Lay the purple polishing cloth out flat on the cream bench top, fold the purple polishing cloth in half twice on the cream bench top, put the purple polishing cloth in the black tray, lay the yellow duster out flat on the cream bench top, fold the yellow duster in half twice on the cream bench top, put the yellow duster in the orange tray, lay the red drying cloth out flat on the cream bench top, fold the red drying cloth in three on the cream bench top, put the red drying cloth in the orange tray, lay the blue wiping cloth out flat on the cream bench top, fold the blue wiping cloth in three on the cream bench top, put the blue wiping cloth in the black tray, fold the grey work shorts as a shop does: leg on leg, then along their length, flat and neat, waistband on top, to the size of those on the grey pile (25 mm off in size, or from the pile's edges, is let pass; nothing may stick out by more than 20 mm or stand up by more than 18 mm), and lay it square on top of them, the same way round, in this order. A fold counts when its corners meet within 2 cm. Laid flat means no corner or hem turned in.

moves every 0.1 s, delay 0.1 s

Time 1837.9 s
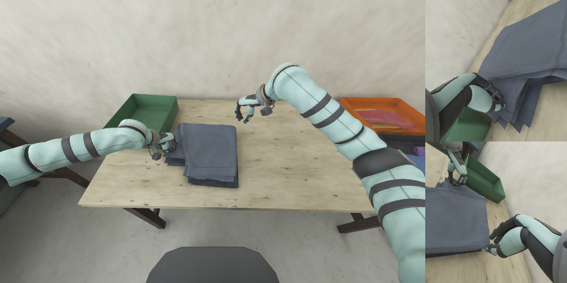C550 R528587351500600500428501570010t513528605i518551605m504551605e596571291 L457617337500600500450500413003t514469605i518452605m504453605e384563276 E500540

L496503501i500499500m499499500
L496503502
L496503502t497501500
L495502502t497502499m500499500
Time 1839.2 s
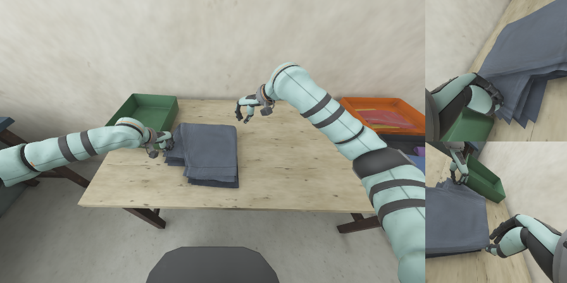C550 R528587350500600499428501570010t513528605i518551605m504551605e596571290 L455616338500600500450500413000t513463602i518456604m504455604e383562275 E500540

L501491499
L500490498
L500489498t500502500
L500486499500502500500i500499500
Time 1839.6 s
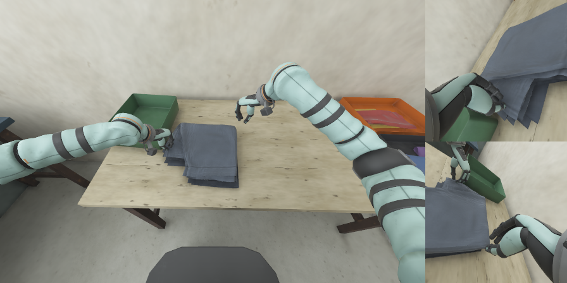C550 R528587350500600500428501570010t513528605i518551605m504551605e596571290 L455611338500600500450500413006t513470605i518452605m504451605e383559275 E500540

L499483500500504500500
L498480501500505500500
L498476502500507500500
L497475502500508500500
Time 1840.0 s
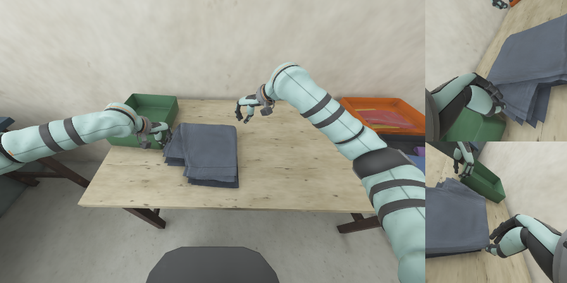C550 R528587350500600500428501570010t513528605i518551605m504551605e596571290 L454602338500600500443500418007t513471604i518451605m504451605e382554275 E500540

L497476501500507500500
L498480501500506500500
L499486500500504500500
L500493500500502500500
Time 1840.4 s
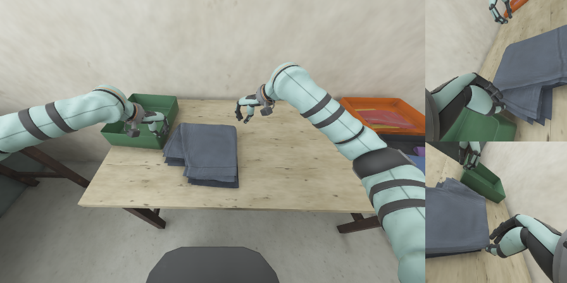C550 R528587350500600500428501570010t513528605i518551605m504551605e596571290 L453594339500600500436500423007t513471604i518451605m504451605e381550274 E500540

L500498499
hold
hold
L501505498500497500500t500498500i500502500m500502500
L502510498500494500500t500495499i500503499m500502499
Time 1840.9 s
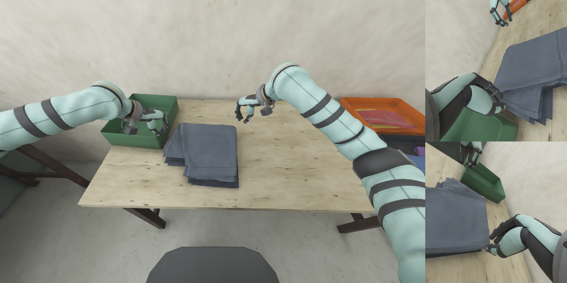C550 R528587350500600500428501570010t513528605i518551605m504551605e596571290 L453593339500600500436500423007t513471604i518451605m504451606e381549274 E500540

L504515497500491500500t500498500i500501500m500502500
L505518496500489500500
L505520495500488500500
L504521495500487500500
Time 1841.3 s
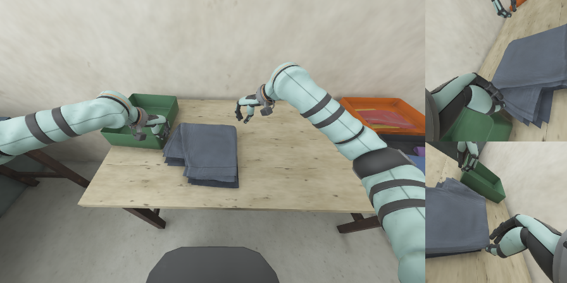C550 R528587350500600500428501570010t513528605i518551605m504551605e596571290 L455598338500600500446500416003t513468604i518452605m504453605e382551275 E500540

L504521496501487500500
L504520496501489500500
L502517497500493500500
L501512499500496500500
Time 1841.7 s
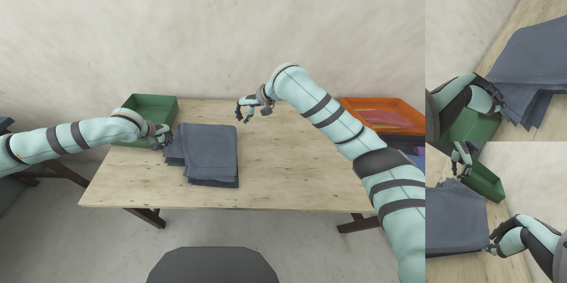C550 R528587350500600500428501570010t513528605i518551605m504551605e596571290 L456607337500600500463500407003t513468604i518452605m504453606e383557276 E500540

L500510499
L501510499
L501509499
L500508499
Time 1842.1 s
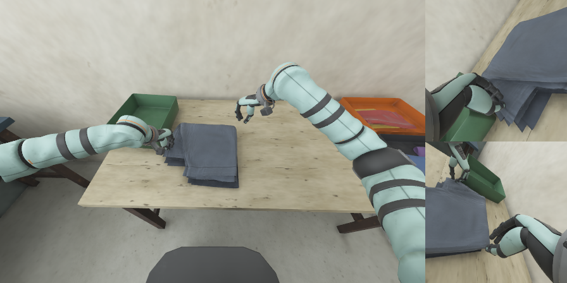C550 R528587350500600500428501570010t513528605i518551605m504551605e596571290 L456612337500600500466500406003t513468604i518452605m504453606e384560277 E500540

L500507499
L500505499
hold
hold
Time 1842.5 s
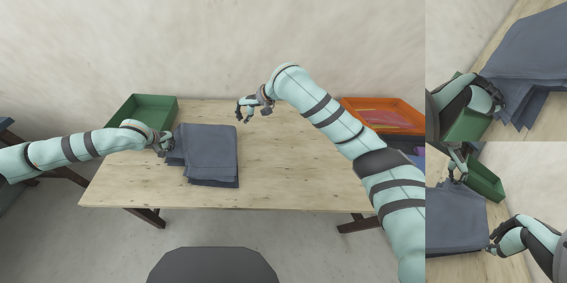C550 R528587350500600500428501570010t513528605i518551605m504551605e596571290 L457615337500600500466500406003t513468604i518452605m504453606e385562276 E500540

hold
L500501499
L500502499
L500503499
hold
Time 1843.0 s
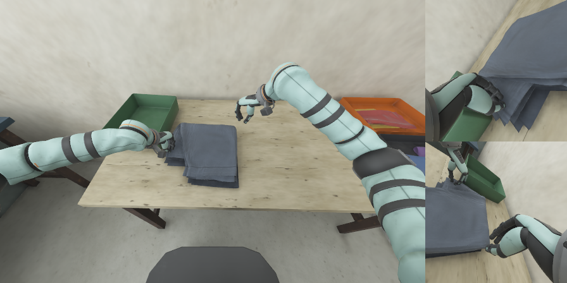C550 R528587350500600500428501570010t513528605i518551605m504551605e596571290 L456615337500600500466500406003t513468604i518452605m504453606e384562276 E500540

L500502499
L500503499
L500503499
L500502499
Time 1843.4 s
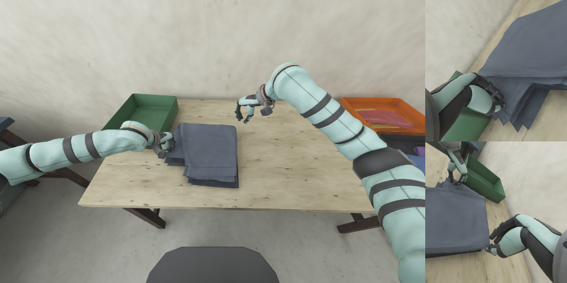C550 R528587350500600500428501570010t513528605i518551605m504551605e596571290 L456616337500600500466500406003t513468604i518452605m504453606e385563276 E500540

L500503499
Lt500501500
Lm499499500
Li500501500
hold
Lm500499500
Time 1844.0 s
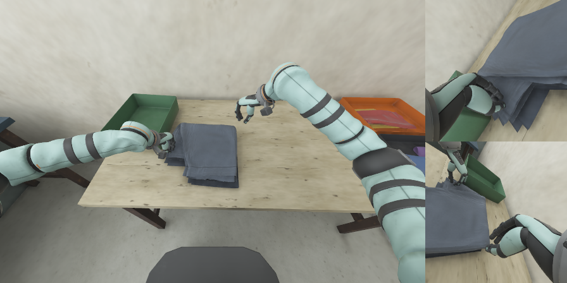C550 R528587350500600500428501570010t513528605i518551605m504551605e596571290 L456617337500600500466500406003t513469604i518453605m503453605e385563276 E500540

L500502499
L500502500t500501501
L500502501
L500502502
L499503502i500499500
L499503503500500501500t500499500
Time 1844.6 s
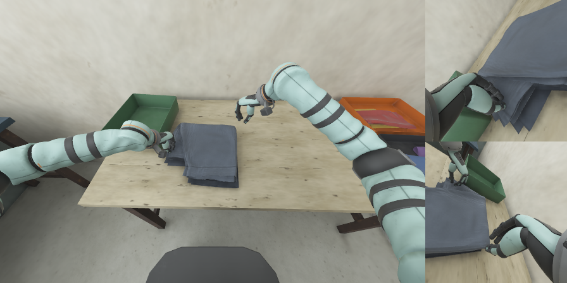C550 R528587350500600500428501570010t513528605i518551605m504551605e596571291 L456617338500600500466500406004t513470605i518454605m503453605e385563277 E500540

L499502504
L500503504t499498499i500498500
L500503503t499497499m501499501
L499502503
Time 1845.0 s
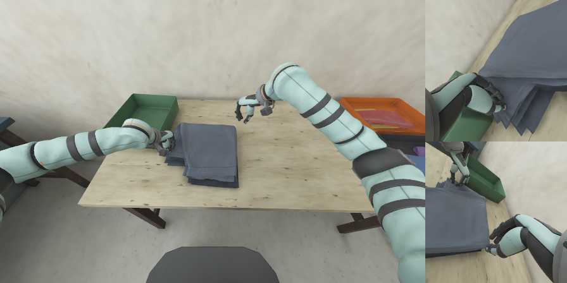C550 R528587351500600500428501570010t513528605i518551605m504551605e596571291 L456617339500600500466500406006t513471605i518453605m503453605e386563278 E500540

L499502503500500500500t499496499i500499501
L499502503i500499501
L499502503t498496499
L499503503t498497499m499499501
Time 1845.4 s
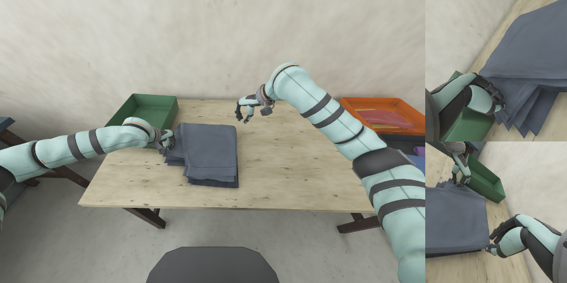C550 R528587350500600500428501570010t513528605i518551605m504551605e596571291 L456617340500600500466499406004t513469605i518453605m504453605e386563278 E500540

L500502503
L499502503t499498499
Lt500499499
Lm500498500
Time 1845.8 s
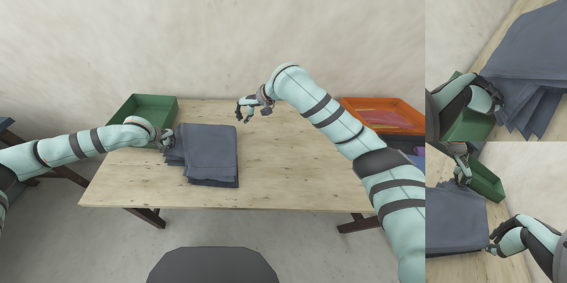C550 R528587350500600500428501570010t513528605i518551605m504551605e596571291 L456617342500600500466500406001t512467604i518453605m503454605e386563279 E500540

Lt500501500
Lm500497501
L500499499
L500494499t501502501i500498501
L499490500
L500488499m500501500
